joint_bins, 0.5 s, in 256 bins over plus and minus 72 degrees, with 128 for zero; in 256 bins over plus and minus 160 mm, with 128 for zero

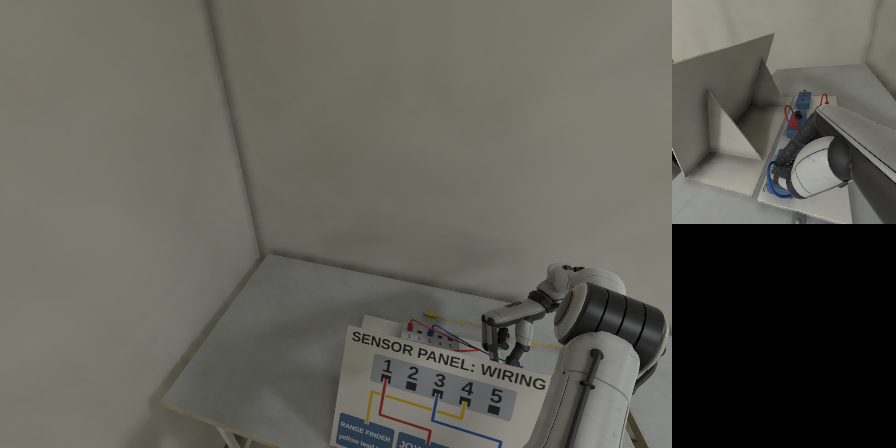R joints 26 59 65 -110 -132 127, 499 -154 84, -67 4 -74, 7 100 -1, 0, tips 23 55 177, 23 76 179, 9 63 90, -14 59 80, -31 59 72. Torso joints 531. Base. Camera 28 176 814, 79 19 -58, 24 -97 0

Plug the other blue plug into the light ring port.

128 128 128 128 128 128 0 128 128 128 128 128 128 128 128 128 127 129 127 128 128 128 129 128 128 128
